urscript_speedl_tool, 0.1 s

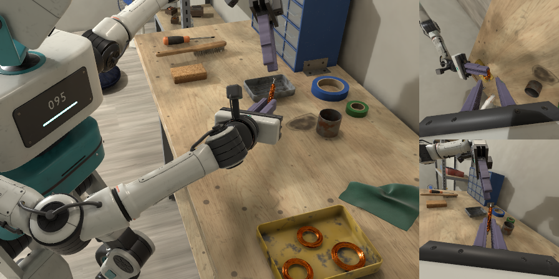R 130 520 757, 41 25 88, 91 -10 -40, 11. L 140 458 843, 8 63 -77, 33 72 61, 38. Camera 678, -1 63 77, 100 1 0

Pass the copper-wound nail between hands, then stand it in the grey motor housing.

speedl(in_tool([0.000, 0.000, 0.000, 0.00, 0.00, 0.00]), a=5) # right
rq_move(255) # right
speedl(in_tool([-0.001, -0.001, 0.101, 0.00, 0.00, 0.00]), a=5) # left
rq_move(179) # left
